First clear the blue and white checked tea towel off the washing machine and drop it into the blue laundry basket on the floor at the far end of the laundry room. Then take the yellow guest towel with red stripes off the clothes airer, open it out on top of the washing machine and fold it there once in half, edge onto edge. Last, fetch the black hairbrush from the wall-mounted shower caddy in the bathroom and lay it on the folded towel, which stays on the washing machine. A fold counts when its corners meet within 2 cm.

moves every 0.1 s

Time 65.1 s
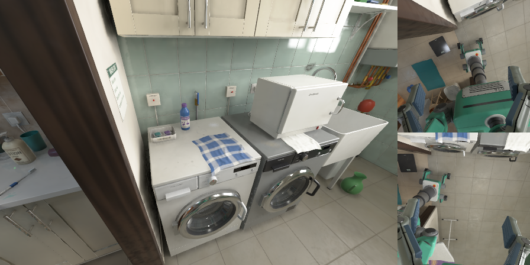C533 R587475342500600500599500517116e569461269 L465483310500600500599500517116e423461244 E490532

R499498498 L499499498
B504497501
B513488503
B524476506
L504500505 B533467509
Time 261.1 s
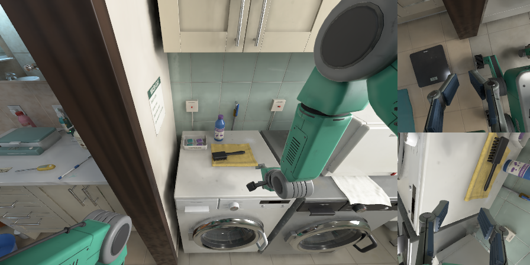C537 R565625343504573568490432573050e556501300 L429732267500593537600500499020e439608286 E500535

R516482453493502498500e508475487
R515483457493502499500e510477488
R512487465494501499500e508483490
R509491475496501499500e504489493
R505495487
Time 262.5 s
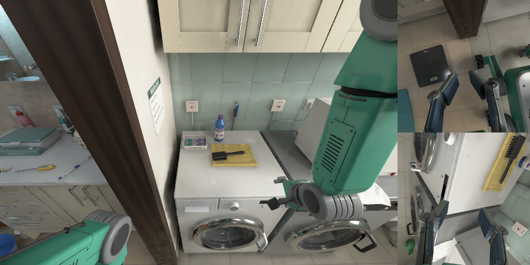C537 R572618322508580560491441580050e559490294 L429733268500593537600500499020e439608286 E500535

done
